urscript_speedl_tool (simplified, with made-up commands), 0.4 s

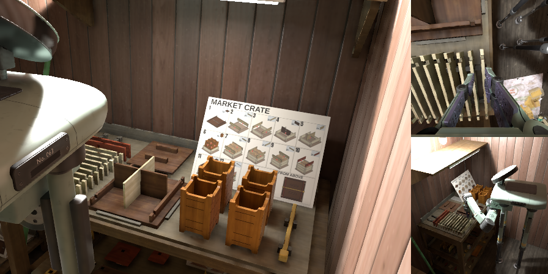R -407 548 925, 0 100 0, -43 0 -91, 22. Base. Camera 663, 2 41 91, 100 -6 0

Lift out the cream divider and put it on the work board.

speedl(in_tool([0.083, -0.068, -0.077, 0.02, 0.01, 0.63]), a=5)
rq_move(209)
set_base([0.000, 0.000, 0.000])
